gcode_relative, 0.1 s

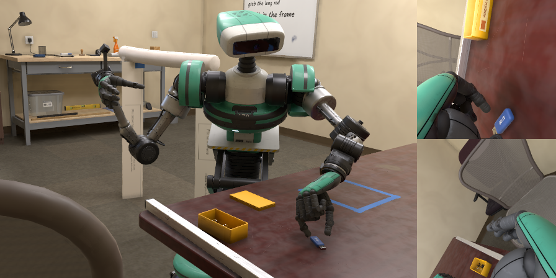R 485 -340 296, 38 92 -12, 91 -39 -12, 96, tips 15 -12 123, 21 106 124, 4 106 125, -13 107 122, -28 104 102. L 796 198 31, 52 16 -84, -30 95 0, 19, tips 15 -23 124, 15 -71 125, 6 -44 74, -10 -40 66, -21 -39 59. Camera 1767 39 464, -97 -10 -23, -11 99 3

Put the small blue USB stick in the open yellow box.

T2 G91 G1 X-0.4 Y-0.4 Z-2.4 A0.0 B0.0 C0.0 S19.7
